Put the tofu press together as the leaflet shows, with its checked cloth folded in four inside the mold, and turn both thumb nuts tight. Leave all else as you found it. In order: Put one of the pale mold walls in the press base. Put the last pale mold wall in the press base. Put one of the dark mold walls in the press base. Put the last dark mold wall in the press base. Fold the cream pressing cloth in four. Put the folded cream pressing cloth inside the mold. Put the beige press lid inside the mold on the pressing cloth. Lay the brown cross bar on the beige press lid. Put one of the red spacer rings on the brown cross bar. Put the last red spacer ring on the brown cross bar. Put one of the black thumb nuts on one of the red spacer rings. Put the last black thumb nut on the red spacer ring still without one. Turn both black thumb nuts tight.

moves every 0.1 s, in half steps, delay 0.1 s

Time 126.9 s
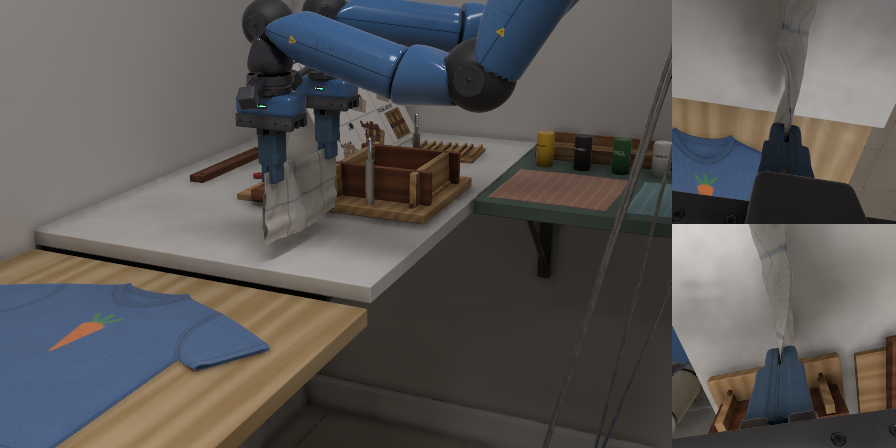C518 R496593624500600500412500547002e576537627 L475593586499600500589500453003e547548553

R515514494501500506500 L515514492503500505500
R528530486504500511500 L529530484506500511500
R537536483508498513500 L537538481508500515500
R539534482510498516500 L537536481508500515500
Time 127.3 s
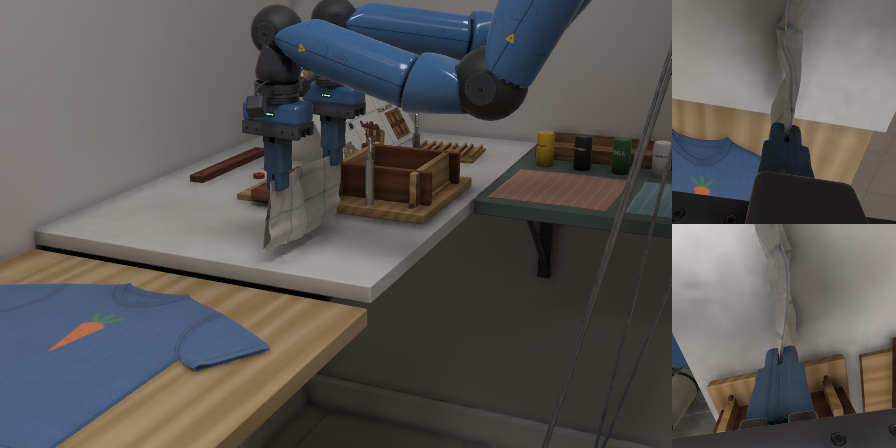C518 R499597623496600502412496547002e581541626 L478596584496600502588505454003e553551550

R539538482508500515500 L537536481508500515500
R539540484508500515500 L537538483508500515500
R537540485508500515500 L535540483508500515500
R535538481508500515500 L535540481508502515500
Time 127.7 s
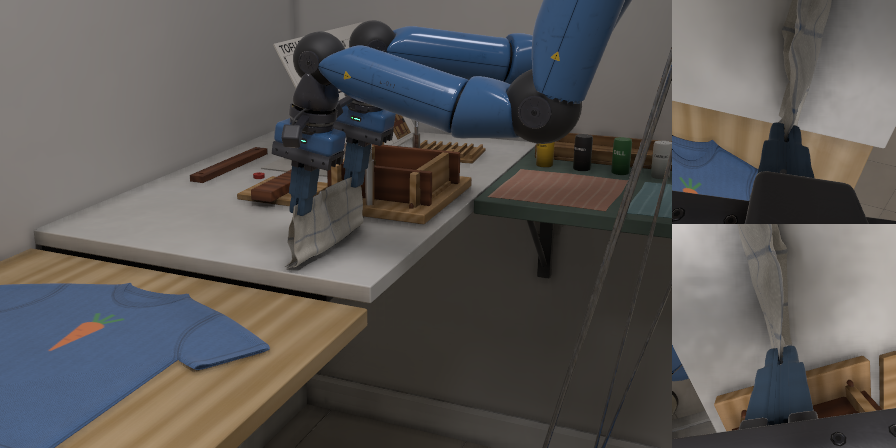C518 R507605619484598508413482546002e596550624 L486604580484598508587518454003e568557543

R533536481508500515500 L537540481508502515500
R533538481508500515500 L537540481508500515500
R536538479508500515500 L537538481510498516500
R536536479508500515500 L537538481508500515500
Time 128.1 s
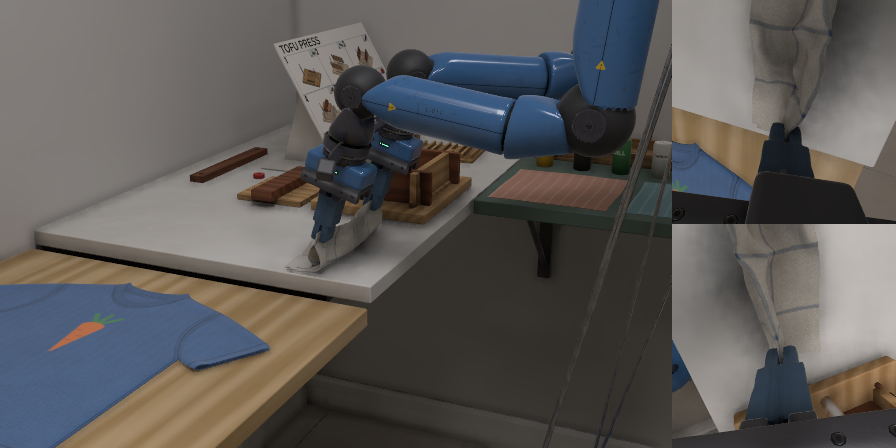C518 R515614615473595514416470545002e608555624 L494614576473595514584530455003e583560536

R531532482506500515500 L535534483506500513500
R528530486504500513500 L528528486506500511500
R517518493 L515516492505500507500
R505506497502500502500 L504506499
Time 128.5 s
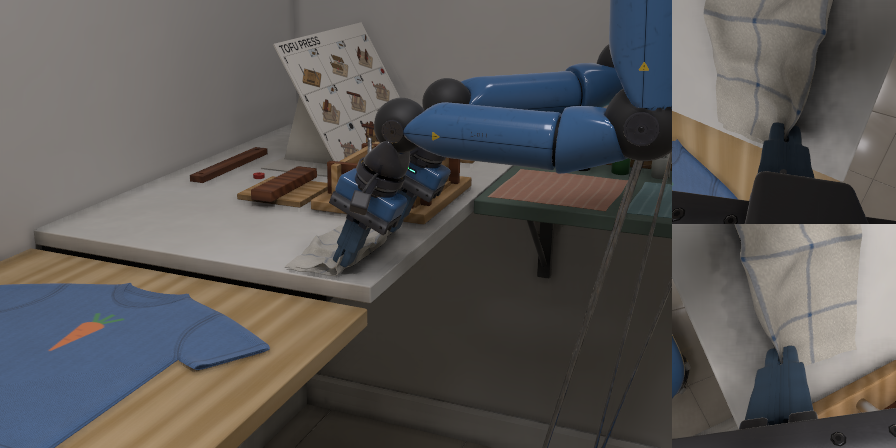C518 R522621610463591519420459543002e619558624 L502621572464591519581541457003e596559530

hold
hold
hold
hold
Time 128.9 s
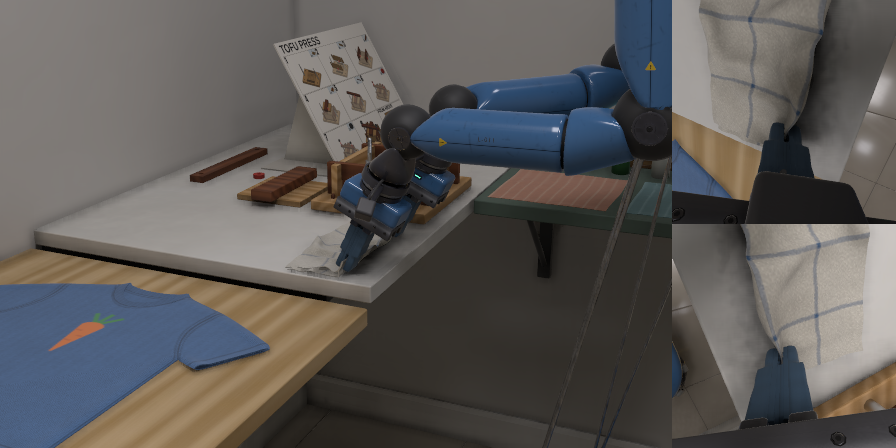C518 R523622610463591520420458543002e620558624 L502622572463591520580542458003e597559530

hold
hold
hold
hold
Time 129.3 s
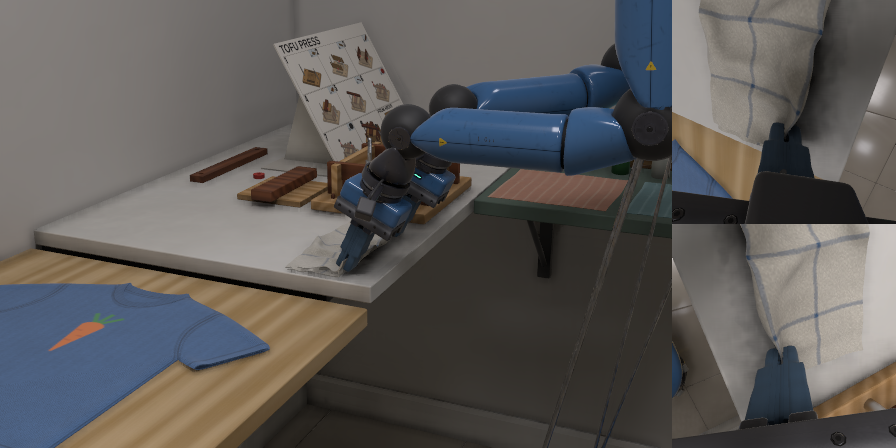C518 R523622610463591520420458543002e620558624 L502622572463591520580542458003e597559530

hold
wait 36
R500500500500500500520 L500500500500500500520
hold
hold
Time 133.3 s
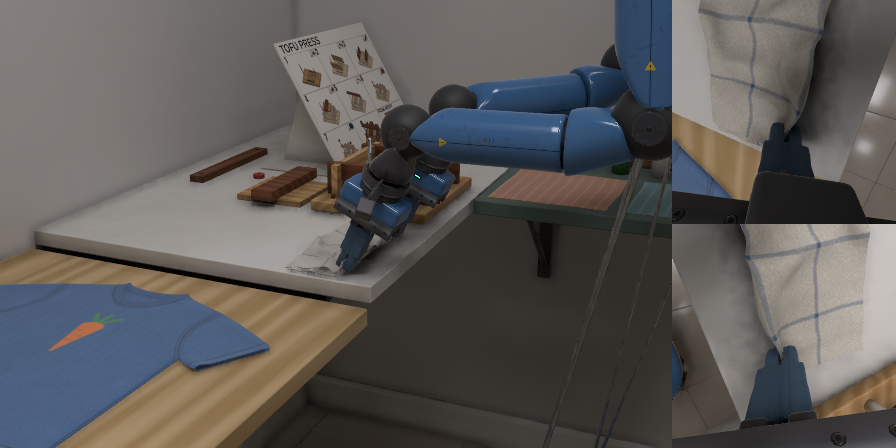C518 R523622610463591520420458543002e620558624 L502622572463591520580542458003e597559530

hold
hold
hold
R502490500 L500492500
